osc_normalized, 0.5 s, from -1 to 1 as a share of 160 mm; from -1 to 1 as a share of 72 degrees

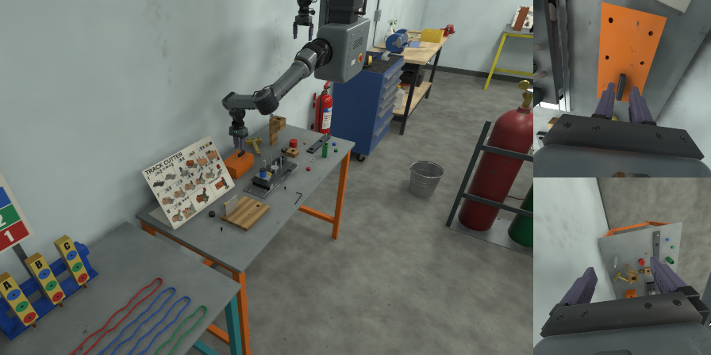R 340 -218 594, 0 0 -100, -100 0 0, 94. L 363 442 134, 0 0 -100, 100 6 0, 28. Base. Camera -689 1750 1079, 46 -68 -57, -84 -55 -1

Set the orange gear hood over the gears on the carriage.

[0.000, 0.000, 0.000, 0.000, 0.000, 0.000, -1.00, 0.001, 0.000, -0.157, 0.000, 0.000, 0.007, 0.41, 0.000, 0.000, 0.000]
